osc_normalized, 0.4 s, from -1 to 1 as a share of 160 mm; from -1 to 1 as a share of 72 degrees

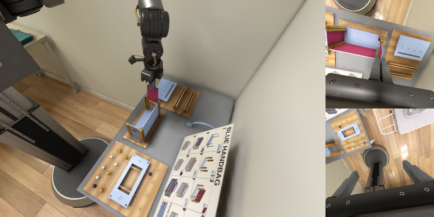R 336 -154 516, 0 0 -100, 0 -100 0, 110. L 384 449 221, -4 0 -100, -12 99 0, 2. Camera 676 56 735, -29 50 -82, 85 53 2

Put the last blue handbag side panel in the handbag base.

[0.000, 0.000, 0.000, 0.000, 0.000, 0.000, -1.00, -0.014, -0.003, -0.334, 0.005, -0.013, 0.000, 0.99]
